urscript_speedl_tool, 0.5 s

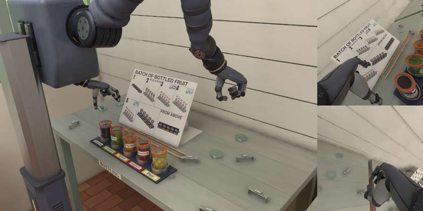R 211 380 882, 0 100 0, 95 0 33, 6, tips 18 32 106, 18 62 108, 6 43 74, -10 40 66, -21 39 59. L -282 541 1312, 22 98 0, -95 21 -24, 96, tips 16 11 123, 23 -103 125, 6 -104 125, -9 -40 66, -21 -39 60. Base. Camera 700, -2 40 92, 100 6 0

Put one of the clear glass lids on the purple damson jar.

speedl(in_tool([0.000, 0.000, 0.000, 0.00, 0.00, 0.00]), a=5) # right
rq_move(239) # right
set_thumb([0.000, 0.000, 0.000]) # right
set_index([0.000, 0.000, 0.000]) # right
set_middle([0.000, 0.000, 0.000]) # right
set_ring([0.000, 0.000, 0.000]) # right
set_little([0.000, 0.000, 0.000]) # right
speedl(in_tool([-0.043, 0.017, 0.061, -0.05, -0.05, -0.18]), a=5) # left
rq_move(37) # left
set_thumb([0.000, -0.022, 0.004]) # left
set_index([-0.001, 0.026, 0.004]) # left
set_middle([0.001, 0.022, 0.001]) # left
set_ring([0.000, 0.000, 0.000]) # left
set_little([0.000, 0.000, 0.000]) # left
set_base([0.000, 0.000, 0.000])
